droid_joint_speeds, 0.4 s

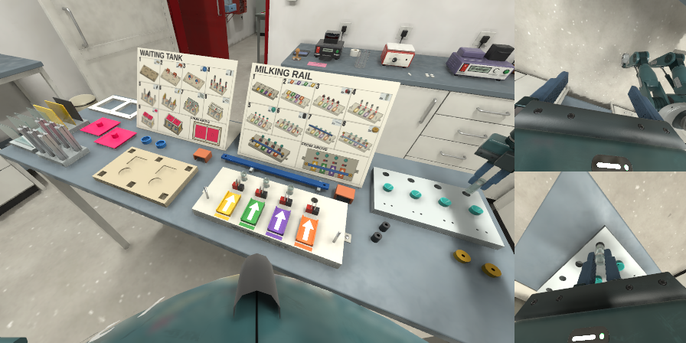R joints 82 69 -86 56 -90 86 38, 465 -599 71, 0 0 -100, -79 -62 0, 16. L joints 94 115 -72 127 -78 109 3, 217 472 206, 0 0 -100, -19 -98 0, 110. Torso joints 402. Base. Head 0 45. Camera 110 0 472, 70 0 -71, 0 -100 0

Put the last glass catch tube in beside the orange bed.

[0.03, 0.01, 0.01, 0.01, -0.01, 0.03, 0.01, 0.90, 0.00, 0.00, 0.00, 0.00, 0.00, 0.00, 0.00, 0.00, 0.000, 0.000, 0.000, 0.000, 0.00, 0.00]
